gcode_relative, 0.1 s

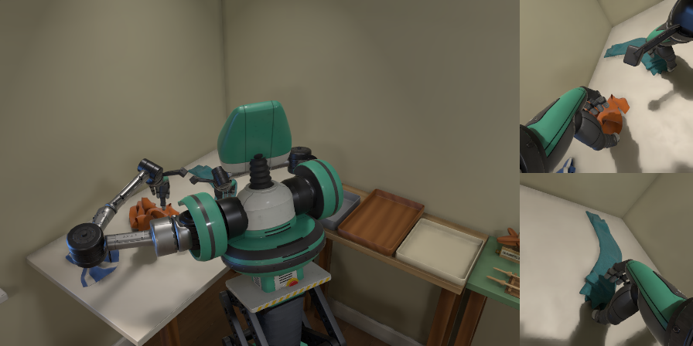R 469 -33 37, 6 -4 -100, 86 -50 7, 68, tips 15 5 124, 21 88 126, 4 88 126, -13 89 121, -27 89 109. L 446 201 133, 0 0 -100, -91 42 0, 54, tips 15 -12 124, 21 -81 125, 4 -82 125, -13 -82 122, -28 -84 109. Base. Camera -921 565 1072, 75 -42 -51, -49 -87 0

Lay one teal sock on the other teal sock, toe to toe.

T1 G91 G1 X-0.7 Y0.1 Z-1.5 A0.1 B0.1 C-0.4 S68.0
T2 G91 G1 X0.0 Y0.0 Z0.0 A0.0 B0.0 C0.0 S54.3
